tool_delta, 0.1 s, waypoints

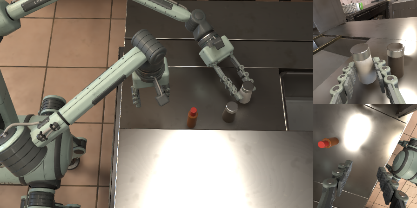R -17 1024 515, 0 100 0, -99 0 -15, 54. L 247 1123 594, 56 30 -78, -81 0 -58, 35. Camera 1182, 0 90 44, 100 0 0

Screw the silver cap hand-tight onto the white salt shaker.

R500500499499500499500 L489498526496500501491
